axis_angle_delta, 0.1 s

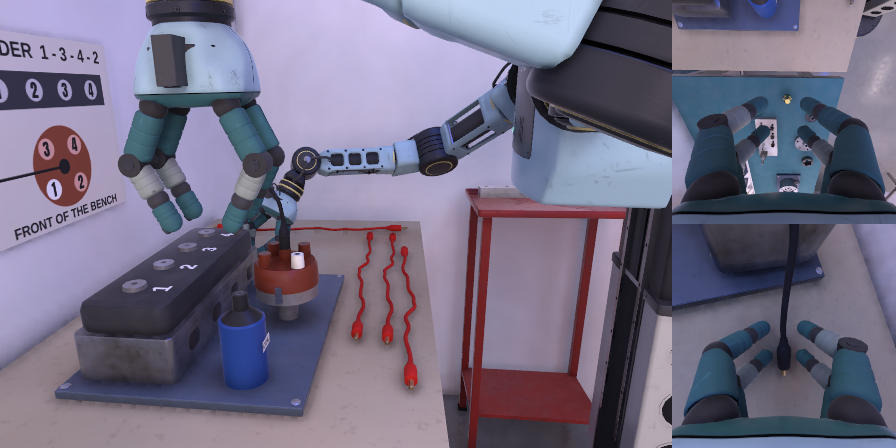R 634 -138 38, 38 51 -77, 93 -22 31, 27, tips 19 -22 131, 19 22 131, -19 22 131, -19 -22 131. L 391 433 280, 0 0 -100, -99 -13 0, 32, tips 19 24 131, 19 -24 131, -19 -24 131, -19 24 131. Base. Camera 201 746 366, 26 -93 -28, -96 -26 -2

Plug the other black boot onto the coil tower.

right position: 0.1 0.1 -0.1; rotation: -0.40 -0.72 -0.56 0.2; gripper: 2.8; thumb: 0.0 0.0 0.0; index: 0.0 0.0 0.0; middle: 0.0 0.0 0.0; ring: 0.0 0.0 0.0
left position: 0.0 0.0 0.0; gripper: 3.3; thumb: 0.0 0.0 0.0; index: 0.0 0.0 0.0; middle: 0.0 0.0 0.0; ring: 0.0 0.0 0.0
base: 0.0 0.0 0.0
